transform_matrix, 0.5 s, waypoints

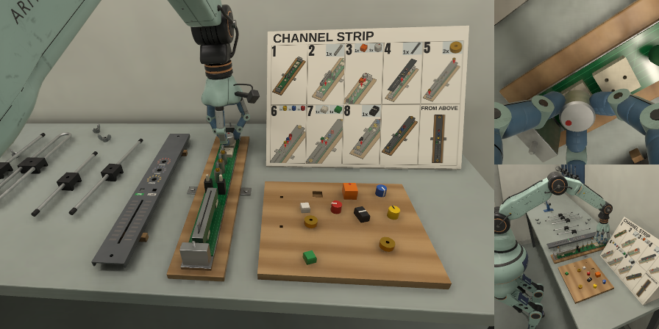R 596 92 30, -2 -5 -100, -70 71 -2, 20, tips 0 -19 146, 17 11 146, -14 8 145. Base. Camera -8 -226 404, 76 34 -56, 38 -92 -5
matrix: -0.712 -0.702 -0.023 0.596 -0.700 0.712 -0.051 0.092 0.052 -0.021 -0.998 0.030; gripper: 0.020; thumb: 0.000 -0.019 0.146; index: 0.017 0.011 0.146; middle: -0.014 0.008 0.145
base: 0.000 0.000 0.000

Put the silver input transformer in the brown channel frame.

matrix: -0.706 -0.708 -0.021 0.596 -0.707 0.706 -0.043 0.091 0.046 -0.016 -0.999 0.032; gripper: 0.035; thumb: 0.000 -0.028 0.147; index: 0.024 0.015 0.146; middle: -0.022 0.013 0.146
base: -0.001 0.000 0.000
